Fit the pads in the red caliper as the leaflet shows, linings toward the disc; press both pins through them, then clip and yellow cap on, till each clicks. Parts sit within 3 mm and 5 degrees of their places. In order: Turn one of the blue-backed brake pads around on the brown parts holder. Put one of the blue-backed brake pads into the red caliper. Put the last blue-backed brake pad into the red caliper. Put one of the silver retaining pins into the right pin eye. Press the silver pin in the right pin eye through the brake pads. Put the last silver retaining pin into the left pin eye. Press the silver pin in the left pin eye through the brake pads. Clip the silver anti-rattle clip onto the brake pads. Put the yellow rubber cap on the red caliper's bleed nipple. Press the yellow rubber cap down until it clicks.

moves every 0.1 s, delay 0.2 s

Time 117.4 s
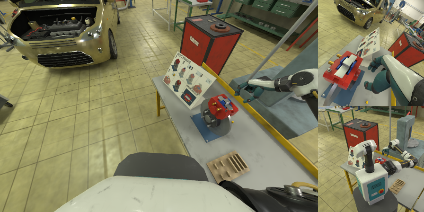C554 R614613343479598494464498593037t515521624i524573626m506573625r490540566l479539559e621581246

R525557501502500496500
R526558500503501494500
R525556500503501492500
R526556498502501491500
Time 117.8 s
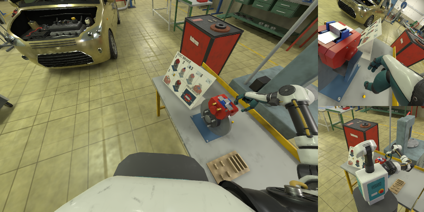C554 R626637344483598497463497593037t515521624i524573626m506573625r490540566l478539559e615593250

R525554498502502490500
R521549498502502491500
R516541499501502492500
R510530499500501494500
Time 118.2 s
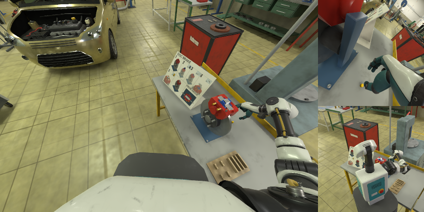C554 R636661344495600499464499593037t515521624i524573626m506573625r490540566l478539559e608601255

R504521499
R500510499
hold
hold
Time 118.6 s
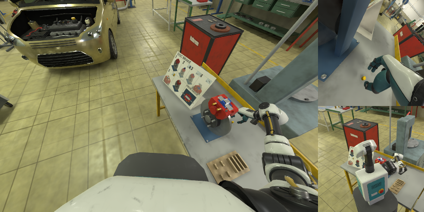C554 R640671343499600499465500594037t515521624i524573626m506573625r490540566l478539559e604603260

hold
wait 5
R500497498
hold
hold
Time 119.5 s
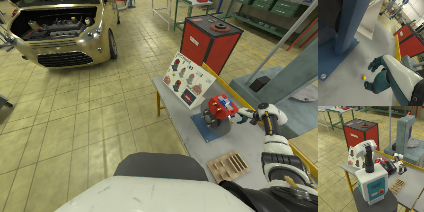C554 R640671343500600499465500594037t515521624i524573626m506573625r490540566l478539559e604603260

hold
R498504499501500499500t500502500i500498500m500499500
R498511499t500508499i499495499m500496499r500500499l500500499
R498515499t500502500i500498500m500499500r500501500l501500500
R499513500t501508498i499495499m500496499r500501498l501500499
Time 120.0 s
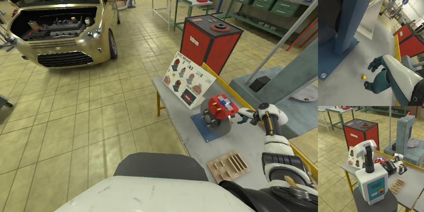C554 R640672343500600500465500594035t515522624i524572626m506572625r490540566l478539559e603604260

R499512500t500502500i500499500m500499500r500500501l500499500
R499511499t500508498i500496499m500496499r500500498l500500499
R498506499t499496501i500502501m500501501r500500501l500500501
Rr500500501
